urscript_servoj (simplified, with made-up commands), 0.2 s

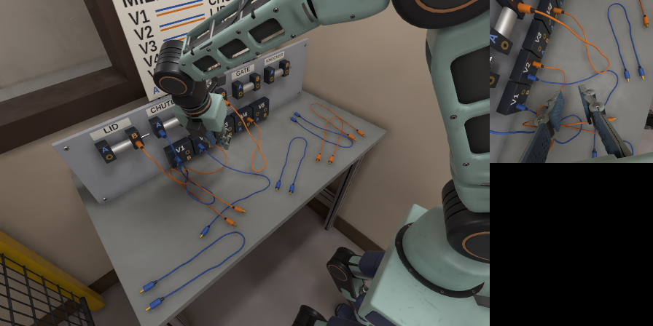R joints -16 28 2 92 -28 61 99, 568 55 979, 16 -37 -92, -92 -40 0, 30. Torso joints 303. Camera 179 384 1420, 46 -51 -72, -77 -64 -4
servoj([-0.2790, 0.4860, 0.0400, 1.6082, -0.4960, 1.0645, 1.7241])
rq_move(199)
set_torso([0.303])

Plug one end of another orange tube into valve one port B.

servoj([-0.3408, 0.5438, -0.0076, 1.5439, -0.4339, 1.1872, 1.9747])
